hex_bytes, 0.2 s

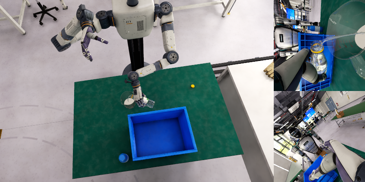R -238 679 524, 75 24 -62, -64 4 -77, 96, tips 15 -12 123, 21 106 124, 4 106 125, -13 107 122, -28 104 102. L -11 1186 413, 62 74 -24, 35 2 94, 47, tips 17 -14 125, 21 -75 126, 3 -78 126, -13 -74 121, -28 -69 109. Camera 1350, -5 92 39, 100 6 0

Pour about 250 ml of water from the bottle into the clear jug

8008008008008008000008008008008008008008008008008008008008008008007E88067F27EF7BA811A95800800800800800800800800800800800800800800800
